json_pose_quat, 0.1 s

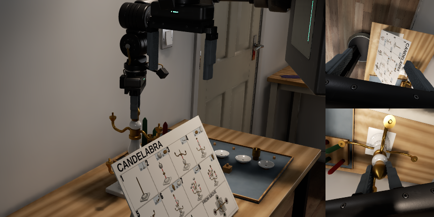R 558 -168 1058, 0 0 -100, 5 100 0, 27. L 420 295 1307, 0 0 -100, 87 -50 -1, 110. Camera 399 1167 1507, 5 -95 -31, -100 -7 3
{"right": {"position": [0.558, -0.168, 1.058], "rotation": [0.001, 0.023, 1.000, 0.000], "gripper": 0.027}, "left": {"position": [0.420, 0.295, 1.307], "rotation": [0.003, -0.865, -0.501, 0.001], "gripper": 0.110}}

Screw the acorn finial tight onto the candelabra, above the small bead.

{"right": {"position": [0.557, -0.168, 1.057], "gripper": 0.038}, "left": {"position": [0.419, 0.294, 1.308]}}
